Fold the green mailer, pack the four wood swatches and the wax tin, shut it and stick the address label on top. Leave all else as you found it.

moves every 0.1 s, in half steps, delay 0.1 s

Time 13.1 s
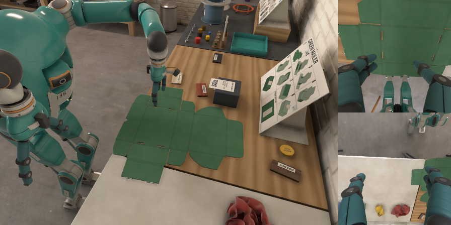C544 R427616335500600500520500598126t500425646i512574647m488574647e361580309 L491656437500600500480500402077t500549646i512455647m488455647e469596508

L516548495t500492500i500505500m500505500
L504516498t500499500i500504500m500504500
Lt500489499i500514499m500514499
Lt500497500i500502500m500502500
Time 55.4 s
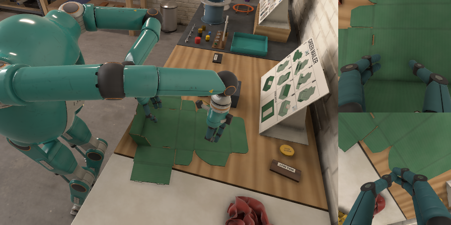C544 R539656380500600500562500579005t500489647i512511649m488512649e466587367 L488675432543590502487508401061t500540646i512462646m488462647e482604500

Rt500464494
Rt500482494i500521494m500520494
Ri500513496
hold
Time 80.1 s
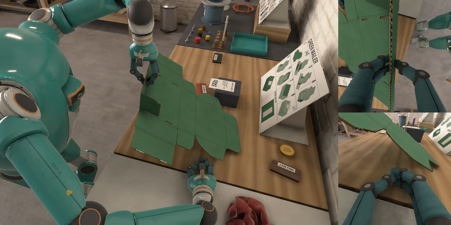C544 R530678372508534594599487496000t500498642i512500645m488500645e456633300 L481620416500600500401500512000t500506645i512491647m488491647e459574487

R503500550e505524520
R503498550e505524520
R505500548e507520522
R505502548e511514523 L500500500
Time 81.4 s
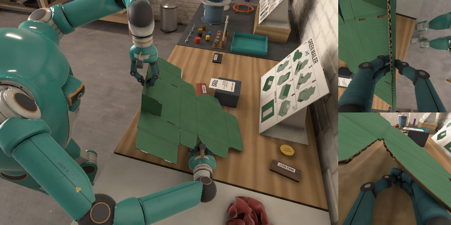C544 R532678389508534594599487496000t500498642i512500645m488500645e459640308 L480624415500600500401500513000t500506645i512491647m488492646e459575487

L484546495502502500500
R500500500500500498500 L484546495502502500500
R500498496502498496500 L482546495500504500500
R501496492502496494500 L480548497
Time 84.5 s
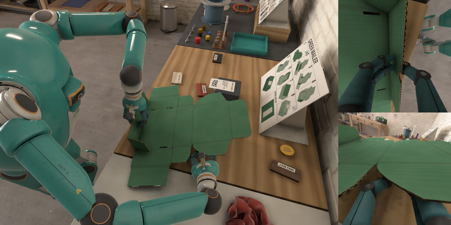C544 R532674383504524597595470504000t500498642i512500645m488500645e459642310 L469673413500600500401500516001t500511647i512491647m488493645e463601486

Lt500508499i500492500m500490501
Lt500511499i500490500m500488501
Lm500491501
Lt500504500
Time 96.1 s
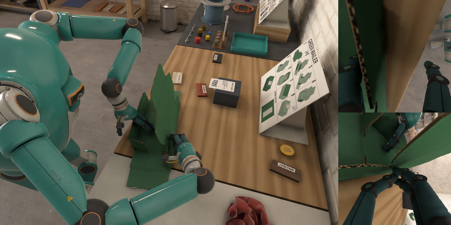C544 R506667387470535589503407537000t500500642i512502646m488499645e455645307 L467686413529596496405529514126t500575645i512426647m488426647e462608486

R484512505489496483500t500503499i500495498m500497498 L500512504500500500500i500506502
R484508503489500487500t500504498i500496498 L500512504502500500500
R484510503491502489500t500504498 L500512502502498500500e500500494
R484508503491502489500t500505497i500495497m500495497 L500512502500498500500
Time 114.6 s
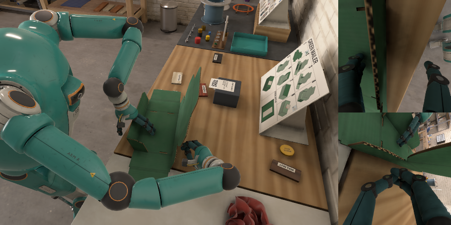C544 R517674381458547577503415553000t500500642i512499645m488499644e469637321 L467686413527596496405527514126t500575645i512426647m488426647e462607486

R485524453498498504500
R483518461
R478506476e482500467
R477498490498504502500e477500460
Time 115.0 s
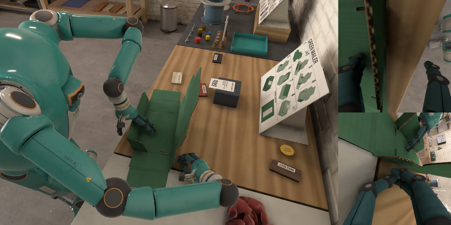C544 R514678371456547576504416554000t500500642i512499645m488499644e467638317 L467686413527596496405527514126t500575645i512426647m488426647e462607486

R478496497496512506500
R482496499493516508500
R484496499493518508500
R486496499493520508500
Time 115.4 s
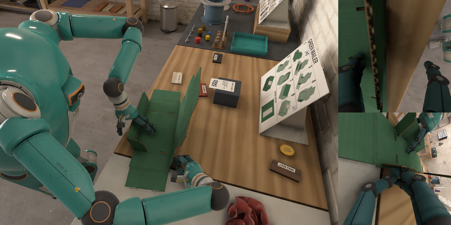C544 R509678370460548578510418556000t500500642i512499645m488499644e460638308 L467686413527596496405527514126t500575645i512426647m488426647e462607486

R486498499493520508500
R486498501493520508500
R486498503493520508500m500487492
R486498503493520508500
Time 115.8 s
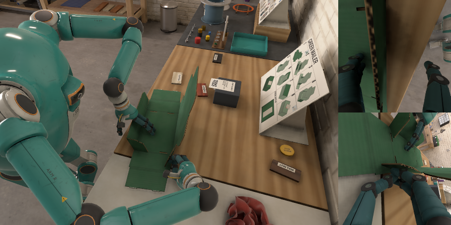C544 R506677370469550581523422558000t500500642i512499645m488499644e453638300 L467686413527596496405527514126t500575645i512426647m488426647e462607486

R486498505493520508500
R486500505495520508500i500486492m500486492
R485500507495520508500 Lm500509503
R486498505495520508500
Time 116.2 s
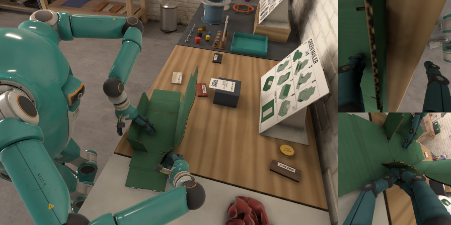C544 R503676371479553582536426557000t500500642i512499645m488499644e447637294 L467686413527596496405527514126t500575645i512426647m488426647e462607486

R487496507495520510500e480480475
R487496507495520510500
R487496509495520510500
R489496509495520508500
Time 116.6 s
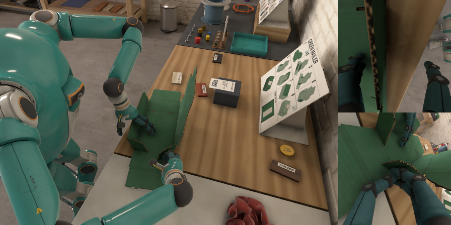C544 R500676373488555583549431553000t500500642i512499645m488499644e442633289 L467686413527596496405527514126t500575645i512426647m488426646e462607486

R491498511495520508500
R491498511495520508500 Li500509503
R491498511495522510500
R493498512497522510500
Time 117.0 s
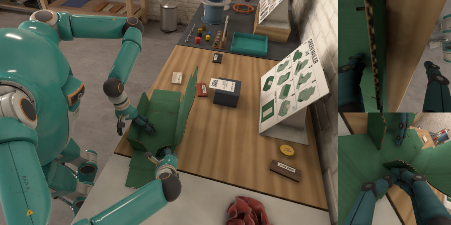C544 R498675375497557582561436547000t500500642i512499645m488499644e439630285 L467686413527596496405527514126t500575645i512426647m488426646e462607486

R495500512497520510500
R495498512497520508500
R495498514497520508500
R495498514497522510500
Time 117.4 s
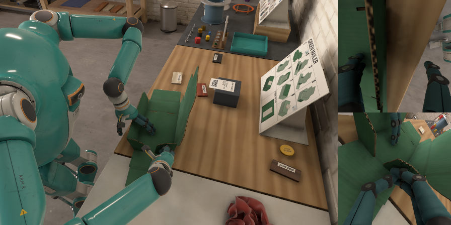C544 R496674377506559580572442538000t500500642i512499644m488499644e437626283 L467686413527596496405527514126t500575645i512426646m488426646e462607486

R497498516497524510500
R499500516495524510500
R499500516495522510500
R499500514497524510500
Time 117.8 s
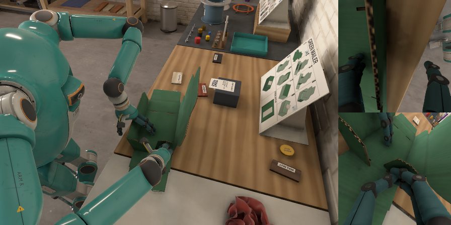C544 R495674380515562577581448526000t500500642i512499644m488499644e438621282 L467686413527596496405527514126t500575645i512426646m488426646e462607486

R499500514497526512500
R499500514497526512500
R501500516497526512500 Lm500509504
R501502516497526512500
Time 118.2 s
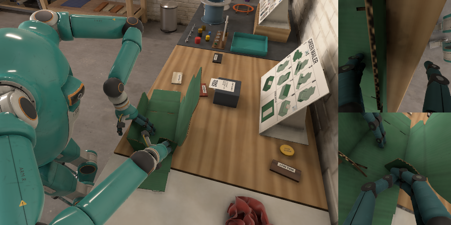C544 R495674383524565572589455512000t500500642i512499645m488499644e440617282 L467686413527596496405527514126t500575645i512426646m488426646e462607486

R503502514497526510500
R505500512497524510500e507518509
R505500512499524510500e509520511 Li500508503
R507500513499524508500
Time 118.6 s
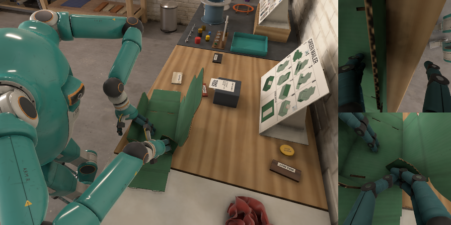C544 R495674386531569566592462496000t500500642i512499644m488499644e442620284 L467686413527596496405527514126t500575645i512426646m488426647e462607486

R505502512499522508500
R505500510499520508500 Lm500510503
R503502510499520508500
R505502512499522508500
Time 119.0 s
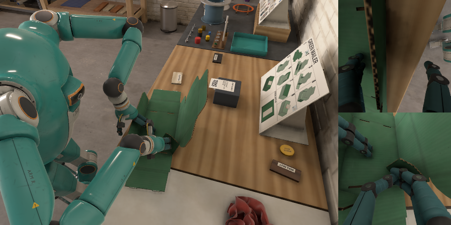C544 R496674388537571560593468481000t500500642i512499645m488499644e443625286 L467686413527596496405527514126t500575645i512426646m488426647e462607486

R507502515499526510500
R509502515499524510500
R511502513500516506500
R509504509
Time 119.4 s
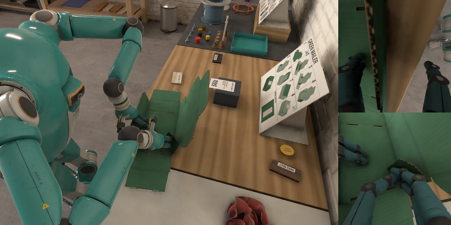C544 R498674391542574553590474465000t500500642i512499645m488499644e446633291 L467686413527596496405527514126t500575645i512426646m488426646e462607486

hold
R502502500500500502500
hold
R502502500
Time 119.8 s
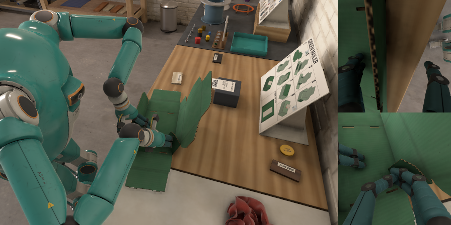C544 R499674392543574551589475462000t500500642i512499645m488499644e447634292 L467686413527596496405527514126t500575645i512426646m488426646e462607486

hold
hold
R502502500
hold
Li500509503
R502502500 Li500509504
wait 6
Li500509503
hold
hold
hold
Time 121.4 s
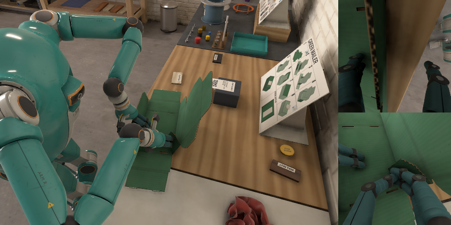C544 R499675392543574551589475462000t500500642i512499644m488499644e447634292 L467686413527596496405527514126t500575645i512426647m488426647e462607486

Li500509503
hold
hold
hold
hold
hold
hold
hold
Li500509502
hold
hold
R502502500 Li500509503
hold
hold
Li500509504
hold
Lm500510504
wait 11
Lm500511503
hold
Li500509504
R504502502
R508502505
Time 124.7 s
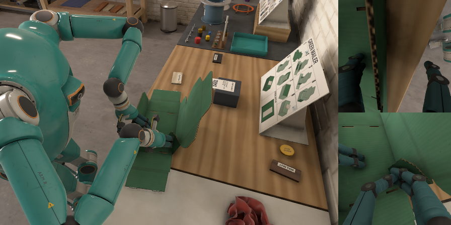C544 R499675392543574551589475462000t500500642i512499644m488499644e447634293 L467686413527596496405527514126t500575645i512426647m488426646e462607486

R513502509
R517500511
R515500513 Li500509503
R513500511 Lm500510504
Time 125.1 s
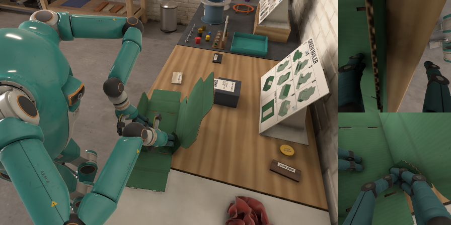C544 R501675394543574552589475462000t500500642i512499645m488499644e448635294 L467686413527596496405527514126t500575645i512426647m488426646e462607486

R513502509
hold
Li500509503
hold
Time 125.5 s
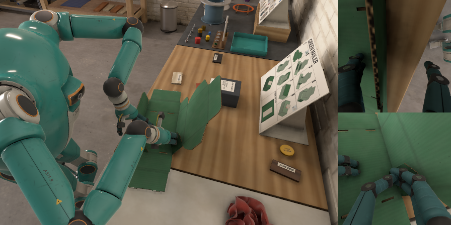C544 R503675395543574551589475462000t500500642i512499645m488499644e450637296 L467686413527596496405527514126t500575645i512426647m488426647e462607486

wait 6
Lm500510503
hold
Li500509502
hold
hold
Li500509503
hold
Lm500509504
hold
Li500509504
R498498496 Lm500510504
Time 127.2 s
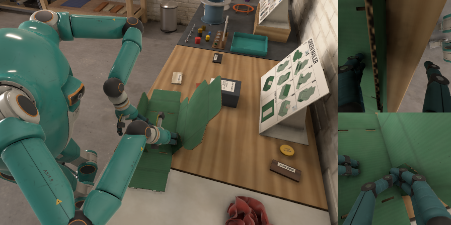C544 R503675395543574551589475462000t500500642i512499645m488499644e450637296 L467686413527596496405527514126t500575645i512426646m488426647e462607486

R489490487 Li500509504
R481488479498496500500
R478490470496488502500
R480492465496480504500
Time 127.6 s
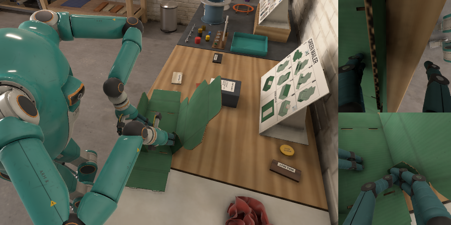C544 R500673392542575552590475464000t500500642i512499645m488499644e448634294 L467686413527596496405527514126t500575645i512426647m488426647e462607486

R483494459494478506500
R487496457494478506500
R495498460494478506500
R501502462494480504500
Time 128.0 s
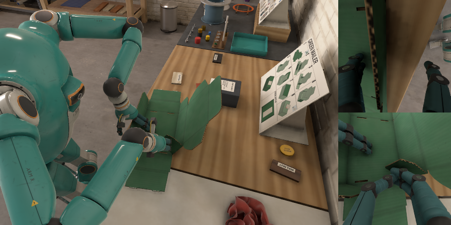C544 R496672383531578554595477480000t500500642i512499645m488499644e445622286 L467686413527596496405527514126t500575645i512426647m488426647e462607486

R504504466494482502500
R502496474496494506500 Lm500511503
R497482486493512514500
R492472493493524518500
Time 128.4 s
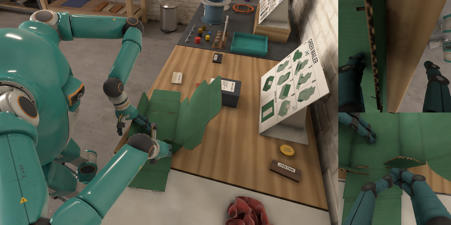C544 R496671377523582553597480488000t500500642i512499645m488499644e442615283 L467686413527596496405527514126t500575645i512426647m488426647e462607486

R492468495493528518500e514476505
R492470495493528518500e516478507
R494470498493528518500
R492468497493528518500
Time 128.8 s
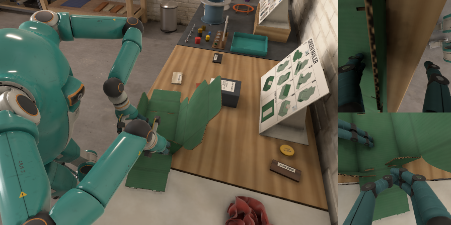C544 R494664376522587544595491469000t500500642i512499645m488499644e445610284 L467686413527596496405527514126t500575645i512426647m488426646e463607486

R492468497493528518500
R494474498493520514500 Lm500510504
R498488500497510508500
hold
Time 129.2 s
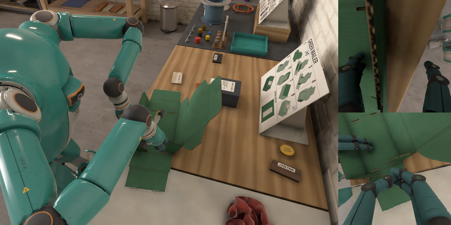C544 R492658375520591536589499454000t500500642i512499645m488499644e449608286 L467686413527596496405527514126t500575645i512426647m488426646e463607486

hold
hold
hold
hold
Li500510503
hold
hold
hold
hold
hold
Li500509504
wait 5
R486510497500490498500
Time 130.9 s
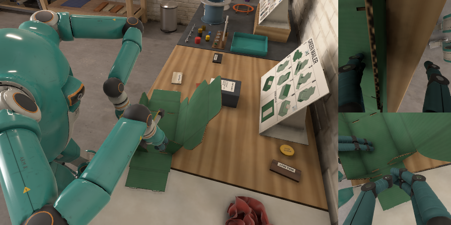C544 R492658375519591536588500453000t500500642i512499645m488499644e449608286 L467686413527596496405527514126t500575645i512426647m488426647e463607486

R468520494502482496500 Li500510503
R460526495502478496500
R458526495502476496500
R456524495504476496500
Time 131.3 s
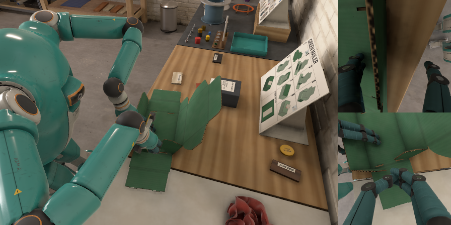C544 R485662374517590540594498465000t500500642i512499645m488499644e445606284 L467686413527596496405527514126t500575645i512426647m488426647e463607486

R456524497504480496500
R466530500502488498500 Li500509503
R476536504
R480542507 Lm500510503
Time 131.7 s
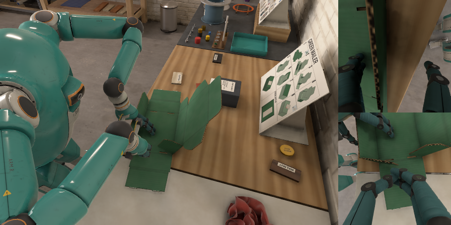C544 R477668374514589543597496477000t500500642i512499645m488499644e440604281 L467686413527596496405527514126t500575645i512426647m488426647e463607486

R483542509500498500500
R495526510500492496500
R507508511500484494500
R513498511500480494500
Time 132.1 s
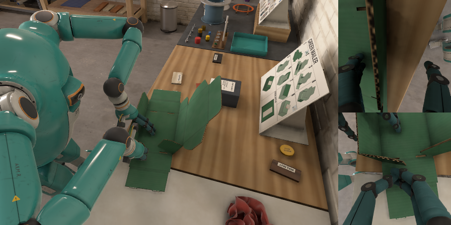C544 R474675376514589544598494481000t500500642i512499645m488499644e440611281 L467686413527596496405527514126t500575645i512426646m488426646e463607486

R513498513500478494500
R513496515501476492500
R513496515501472490500
R513496517503470490500
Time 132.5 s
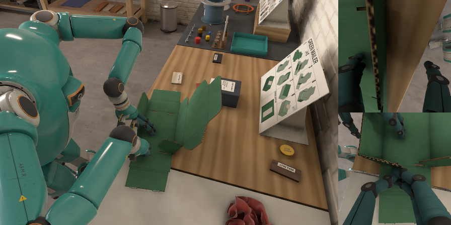C544 R477674379511588546599489498000t500500642i512499645m488499644e442613283 L467686413527596496405527514126t500575645i512426646m488426646e463607486

R513498517503470490500
R511498519503472488500
R507498520503470488500
R507498520503470488500 Lm500509504
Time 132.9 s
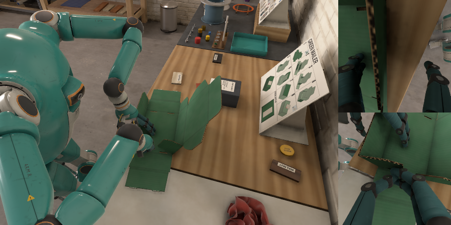C544 R479673383507586550596480520000t500500642i512499645m488499644e445616285 L467686413527596496405527514126t500575645i512426646m488426646e463607486

R507498520503470490500
R505500520503472490500
R503500520503474490500
R501500520503474490500
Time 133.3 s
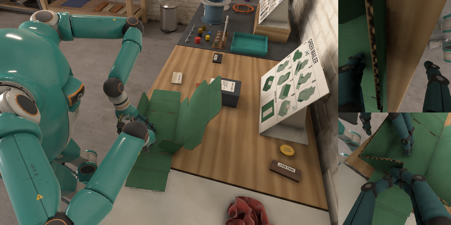C544 R480673387503585553588472540000t500500642i512499645m488499644e448619288 L467686413527596496405527514126t500575645i512426646m488426647e463607486

R501502518503474490500
R499502516503476490500
R497502514503478492500 Lm500510503
R495504516505478492500e507504509
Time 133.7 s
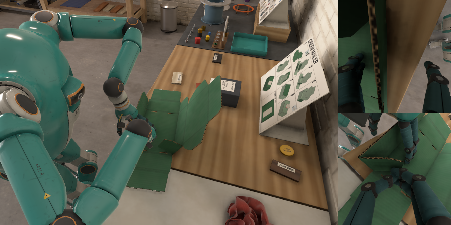C544 R479673391499584554576465554000t500500642i512499644m488499644e451621290 L467686413527596496405527514126t500575645i512426646m488426647e463607486

R495506516505476492500
R495506518505474490500
R493508520505470488500
R491506519505470488500 Li500509504
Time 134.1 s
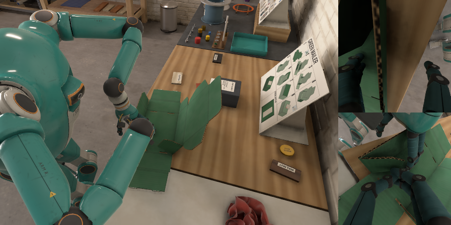C544 R478674395494582557562459566000t500500642i512499644m488499644e453623292 L467686413527596496405527514126t500575645i512426646m488426646e462607486

R491506517505474490500
R493504514505480492500
R493504508502486494500
hold
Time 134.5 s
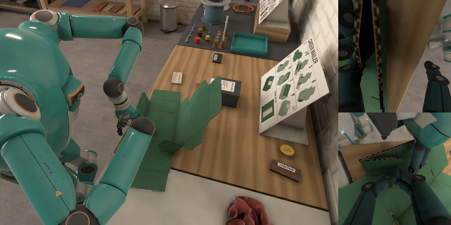C544 R476674398490581558547453575000t500500642i512499644m488499644e454626295 L467686413527596496405527514126t500575645i512426647m488426646e462607486

R500502502
hold
R502502500502500500500 Lm500510504
Li500510503
R500500500500500500500
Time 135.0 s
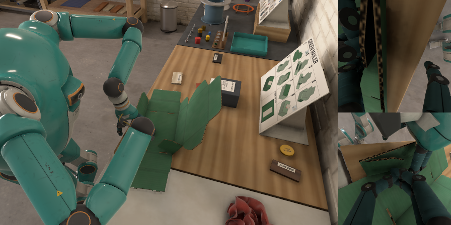C544 R475675399489581558545452575000t500500642i512499644m488499644e454626295 L467686413527596496405527514126t500575645i512426647m488426646e462607486

hold
hold
R502502500
hold
hold
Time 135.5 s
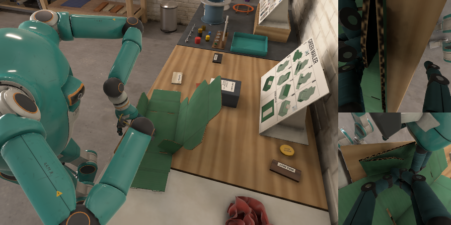C544 R475675398490581558545452575000t500500642i512499645m488499644e454626295 L467686413527596496405527514126t500575645i512426647m488426647e462607486

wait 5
Lm500510503
hold
hold
Lm500510503
hold
Li500509503
hold
hold
R510496495498512506500
R517492489495526510500 Lm500510504
R517492485493532512500
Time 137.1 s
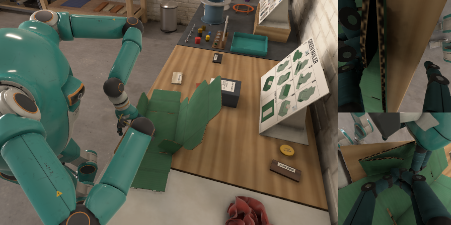C544 R476674398490581558548453574000t500500642i512499645m488499644e454626295 L467686413527596496405527514126t500575645i512426646m488426646e462607486

R513494483493530512500
R511496481495528512500
R509496479495530512500
R507498478495532512500
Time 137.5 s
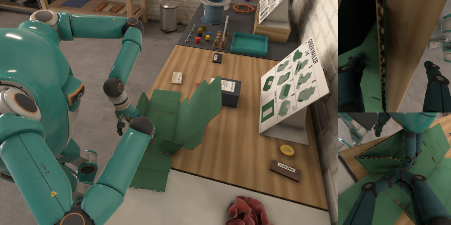C544 R479673394496583556567461563000t500500642i512499645m488499644e453623293 L467686413527596496405527514126t500575645i512426646m488426646e462607486

R505498478495532512500
R503498478497532514500
R501498478497532514500
R497498478497530512500
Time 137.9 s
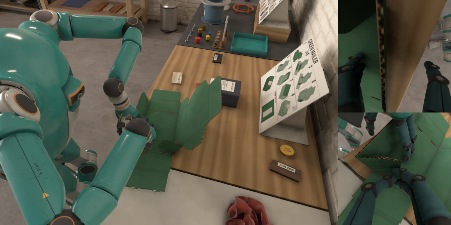C544 R480672389501584554584469546000t500500642i512499645m488499644e450620289 L467686413527596496405527514126t500575645i512426646m488426647e462607486

R495498480497528510500
R495500480497528510500
R497502482497528512500
R497502482497526510500
